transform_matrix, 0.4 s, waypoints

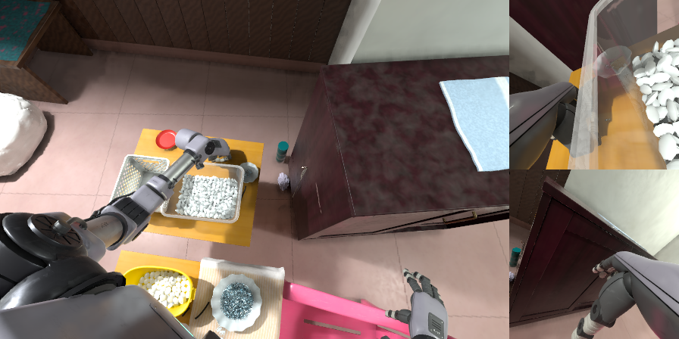R 373 -315 221, 23 7 -97, 97 9 24, 96, tips 15 -12 123, 26 105 124, 5 106 125, -16 106 122, -40 102 103. L 424 392 0, -10 10 -99, -84 52 14, 0, tips 15 -39 108, 21 -50 109, 5 -43 70, -11 -41 63, -27 -39 56. Base. Head 38 69. Camera 204 35 905, 29 22 -93, 62 -79 0
right matrix: -0.101 0.968 0.231 0.373 0.994 0.088 0.066 -0.315 0.044 0.236 -0.971 0.221; gripper: 0.096; thumb: 0.015 -0.012 0.123; index: 0.026 0.105 0.124; middle: 0.005 0.106 0.125; ring: -0.016 0.106 0.122; little: -0.040 0.102 0.103
left matrix: -0.526 -0.844 -0.101 0.424 -0.850 0.518 0.098 0.392 -0.030 0.137 -0.990 0.000; gripper: 0.000; thumb: 0.015 -0.039 0.108; index: 0.021 -0.050 0.109; middle: 0.005 -0.043 0.070; ring: -0.011 -0.041 0.063; little: -0.027 -0.039 0.056
base: 0.000 0.000 0.000
head: 0.666 1.200

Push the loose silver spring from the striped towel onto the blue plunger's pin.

left matrix: -0.567 -0.815 -0.120 0.417 -0.824 0.561 0.085 0.385 -0.001 0.147 -0.989 0.006; gripper: 0.002; thumb: 0.015 -0.034 0.108; index: 0.022 -0.059 0.109; middle: 0.005 -0.043 0.075; ring: -0.011 -0.040 0.066; little: -0.027 -0.038 0.059
